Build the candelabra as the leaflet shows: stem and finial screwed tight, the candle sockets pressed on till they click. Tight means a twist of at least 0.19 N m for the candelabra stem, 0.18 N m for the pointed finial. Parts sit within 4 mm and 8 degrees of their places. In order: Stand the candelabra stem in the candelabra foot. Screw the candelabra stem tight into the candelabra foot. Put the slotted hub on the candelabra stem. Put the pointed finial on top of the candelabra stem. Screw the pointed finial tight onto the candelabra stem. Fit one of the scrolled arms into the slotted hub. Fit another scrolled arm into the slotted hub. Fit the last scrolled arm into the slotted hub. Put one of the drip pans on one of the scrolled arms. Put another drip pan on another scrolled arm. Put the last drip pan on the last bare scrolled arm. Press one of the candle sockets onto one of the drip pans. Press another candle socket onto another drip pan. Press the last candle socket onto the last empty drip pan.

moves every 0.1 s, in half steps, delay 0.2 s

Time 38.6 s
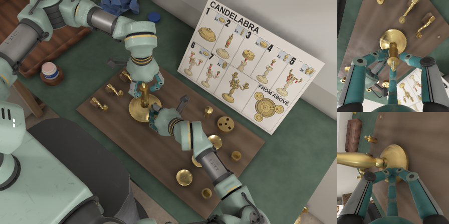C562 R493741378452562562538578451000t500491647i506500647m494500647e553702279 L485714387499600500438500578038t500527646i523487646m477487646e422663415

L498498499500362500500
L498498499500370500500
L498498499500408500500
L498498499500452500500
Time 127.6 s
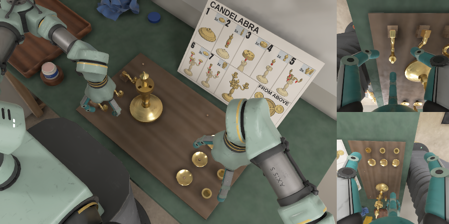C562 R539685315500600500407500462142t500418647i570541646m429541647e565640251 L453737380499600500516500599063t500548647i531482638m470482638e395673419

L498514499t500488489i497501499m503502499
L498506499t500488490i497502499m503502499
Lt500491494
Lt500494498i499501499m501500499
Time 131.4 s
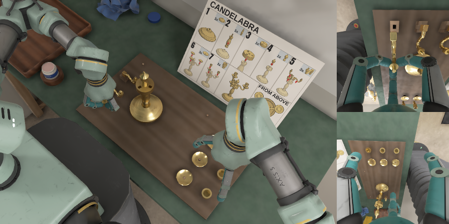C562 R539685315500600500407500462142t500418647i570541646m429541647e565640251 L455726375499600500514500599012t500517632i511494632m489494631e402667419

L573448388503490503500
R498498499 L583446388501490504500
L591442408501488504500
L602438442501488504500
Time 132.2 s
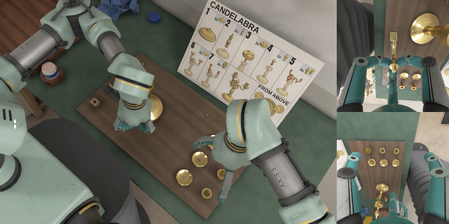C562 R539685315500600500407500462142t500418647i570541646m429541647e565640251 L486707353495600503502497600012t500517632i511494632m489494631e443654404

L582460593502490501500i484510486m514508490
L570470588
L557482569502494499500
L539494551
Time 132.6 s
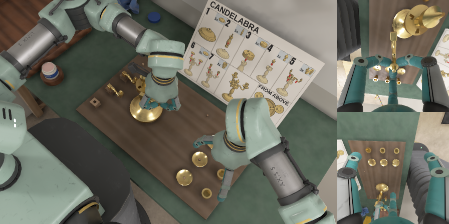C562 R539685315500600500407500462142t500418647i570541646m429541647e565640251 L503700370493600503496497600012t500517632i511494632m489494631e445646402

L523500531
L509502518
L502500508
hold
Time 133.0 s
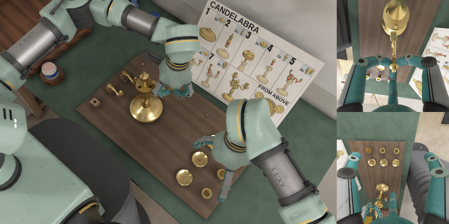C562 R539685315500600500407500462142t500418647i570541646m429541647e565640251 L507700375493600503495496600012t500517632i511494632m489494631e446644401

hold
hold
L496496499
hold
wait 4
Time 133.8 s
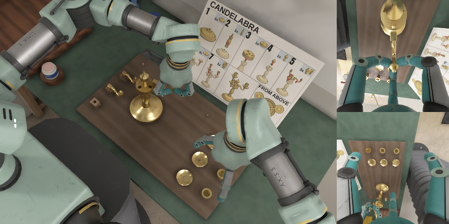C562 R539685315500600500407500462142t500418647i570541646m429541647e565640251 L507700376493600504495496600012t500517632i511494632m489494631e446644401

L489500505501500502500
L483502507499500504500
L480506510500500506500
L482506509
L487508506
L490508503501500502500i484511485m513509490
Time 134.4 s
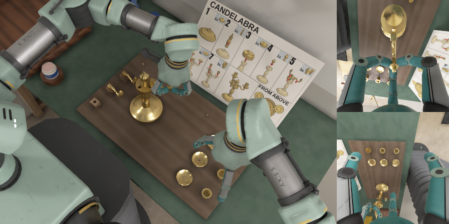C562 R539685315500600500407500462142t500418647i570541646m429541647e565640251 L505701377491599504495496600012t500517632i511494632m489494631e445645402

L494508502
L496508501
L496506501499500498500
L496504499499500496500
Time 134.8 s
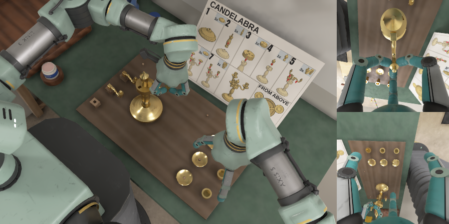C562 R539685315500600500407500462142t500418647i570541646m429541647e565640251 L504703378490599504495496600012t500517632i511495632m489495631e445646402

hold
L496500499497500497500
hold
hold
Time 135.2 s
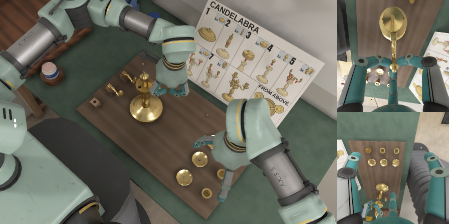C562 R539685315500600500407500462142t500418647i570541646m429541647e565640251 L504704378492600503495497600012t500517632i511495632m489495631e444647403

L498498499499500498500
hold
hold
hold
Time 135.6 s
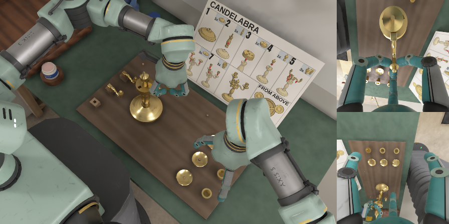C562 R539685315500600500407500462142t500418647i570541646m429541647e565640251 L504704378493600502495498600012t500517632i511495632m489495631e443648403

L496500501499500498500
L496502501
L494504502499500496500
L494504500498500494500
L494504500
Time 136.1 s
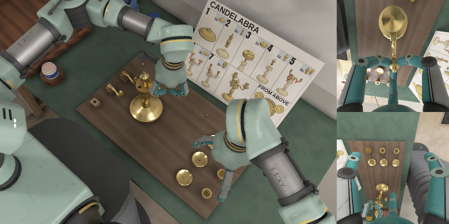C562 R539685315500600500407500462142t500418647i570541646m429541647e565640251 L504705378494600502495498600012t500517632i511495632m489495631e442648404

L494506500499500496500
hold
L496504499
L496502499
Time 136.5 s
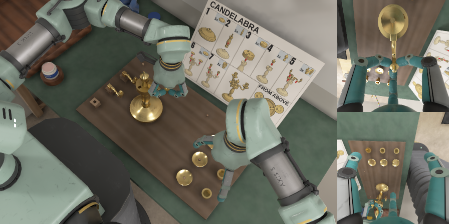C562 R539685315500600500407500462142t500418647i570541646m429541647e565640251 L504706378496600501495499600012t500517632i511495632m489495631e441650405

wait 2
L496500501t500491494i488508490m510506493
Lt500497498i496503497m504502498
Lt500501500i501500500m499500500
Lt500502500i502499500m499499500
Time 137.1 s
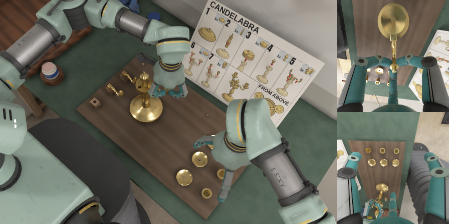C562 R539685315500600500407500462142t500418647i570541646m429541647e565640251 L504707378496600501495499600012t500517632i511495632m488495631e441651405

Lt500503500i503499500m498499500
Lt500504500i503498500m497498500
Lt500508500i509494500m491494500
Lt500505500m490493500
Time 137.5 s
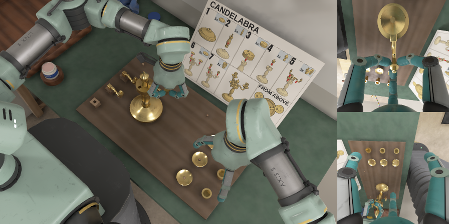C562 R539685315500600500407500462142t500418647i570541646m429541647e565640251 L503707378496600501495499600019t500521632i514493632m486493632e441651405

Lt500502501m493495501
Lm498498501
hold
hold
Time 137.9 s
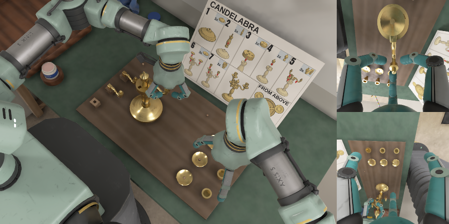C562 R539685315500600500407500462142t500418647i570541646m429541647e565640251 L503707378496600501495499600035t500525633i522488632m478487633e441651405

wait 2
L496494499
L496476499
L496456501
L498438501
L495426497e500460494
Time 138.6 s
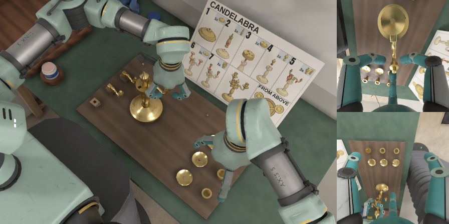C562 R539685315500600500407500462142t500418647i570541646m429541647e565640251 L503705378496600501495499600035t500525633i522488632m478487633e441649405

L487412489499504498500
L469408479498508499500
L437438459498512499500
L407482443499512498500
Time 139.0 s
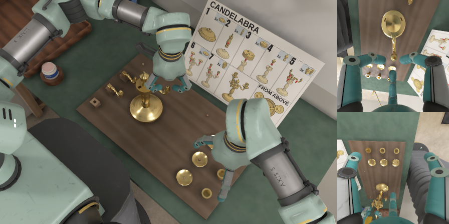C562 R539685315500600500407500462142t500418647i570541646m429541647e565640251 L503692377497600501496499600035t500525633i522488632m478487633e439640405

L389532436499512498500
L387564444499510498500
L392586472498510501500
L401598503498510501500
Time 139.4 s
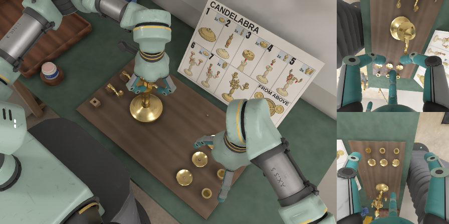C562 R539685315500600500407500462142t500418647i570541646m429541647e565640251 L488690368498600501503499600035t500525633i522488632m478487633e432643410

L416600542498510501500
L431598573499512498500
L446592596499512498500
L455588606499512498500
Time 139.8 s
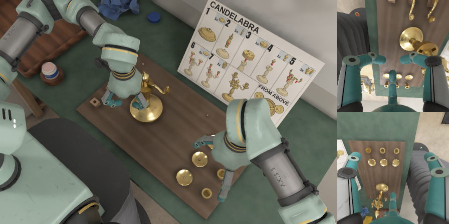C562 R539685315500600500407500462142t500418647i570541646m429541647e565640251 L472707370499600500509500600035t500525633i522488632m478487633e418656416

L467582596
L475574580
L483560552502502499500
L492544531
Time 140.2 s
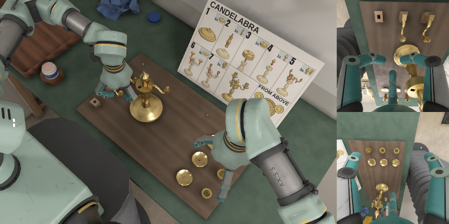C562 R539685315500600500407500462142t500418647i570541646m429541647e565640251 L465724389500600500515501599035t500525633i522488632m478487633e402663419

L496526516
L498512507
L499504502
hold
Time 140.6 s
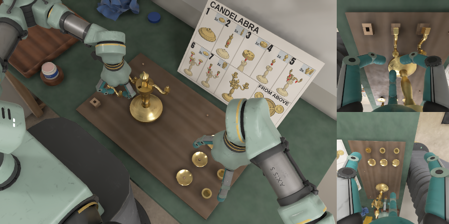C562 R539685315500600500407500462142t500418647i570541646m429541647e565640251 L464730393500600500516500599035t500525633i522488632m478487633e399667419

L498500501
hold
hold
hold
L497510505
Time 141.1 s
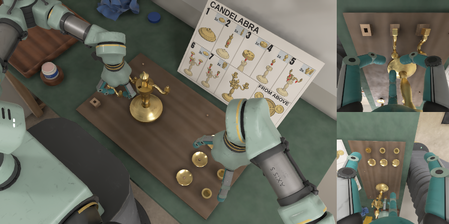C562 R539685315500600500407500462142t500418647i570541646m429541647e565640251 L464731393500600500516500599035t500525633i522488632m478487633e399667419

L499522511
L499536511
L499540504
L498538501
L498528499
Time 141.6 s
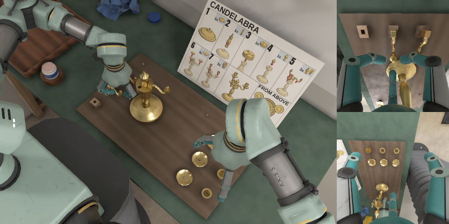C562 R539685315500600500407500462142t500418647i570541646m429541647e565640251 L464735395500600500516500599035t500525633i522488632m478487633e399670419

L499518498
L499510498
hold
hold
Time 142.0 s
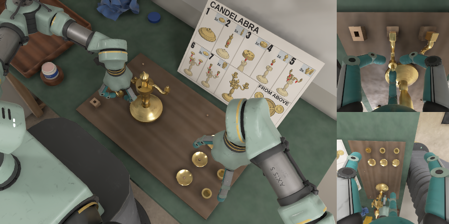C562 R539685315500600500407500462142t500418647i570541646m429541647e565640251 L464740395500600500516500599035t500525633i522488632m478487633e399673419

hold
Lt500495500i497502501m504502500
Lt500487500i490506501m510506500
Li490506500m510506500
Lt500493500
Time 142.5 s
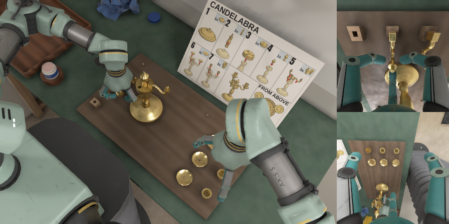C562 R539685315500600500407500462142t500418647i570541646m429541647e565640251 L464741395500600500516500599027t500520633i519489633m481489633e399673419

Lt500500498i496502497m504503497
L498498499t500496494i490505491m509505492
Lt500494493i489506490m510506491
Li490506492m509504493
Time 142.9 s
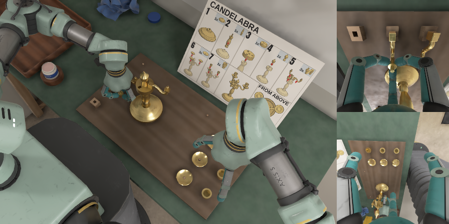C562 R539685315500600500407500462142t500418647i570541646m429541647e565640251 L464741395500600500516500599015t500515633i514492633m487493632e399673419

Lt500494497i491505494m508504495
hold
hold
L498486499
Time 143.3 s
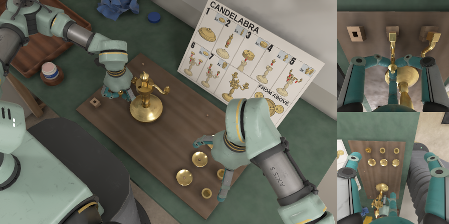C562 R539685315500600500407500462142t500418647i570541646m429541647e565640251 L464741395500600500516500599013t500515631i513493631m488494630e399673419

L499476498
L499464498
L499458498
L498458501t500494496i490506493
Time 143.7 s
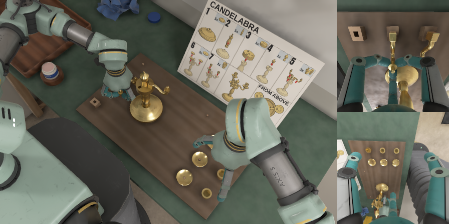C562 R539685315500600500407500462142t500418647i570541646m429541647e565640251 L464738395500600500516500599013t500515631i513493631m488494630e399671419

L498464501t500492495i488507491m510505493
L498476501t500491494i487508490m512506492
Lt500491493i486509489m512507491
hold
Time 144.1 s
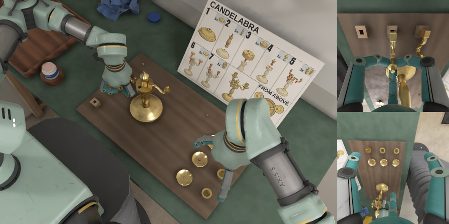C562 R539685315500600500407500462142t500418647i570541646m429541647e565640251 L464732395500600500516500599012t500514631i513493631m488494630e399668419

hold
L498472499500520500500t500491494
L497446497502542499500
L497418490501564498500
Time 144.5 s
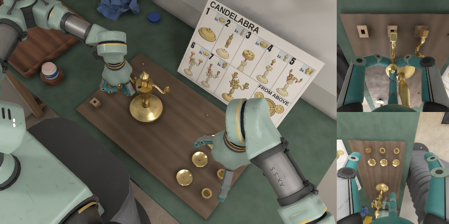C562 R539685315500600500407500462142t500418647i570541646m429541647e565640251 L464732395500600500516500599012t500514631i513494631m488494630e399667419

L498408484501578498500
L500406477501584498500
L500410471504586499500
L502418464504586499500
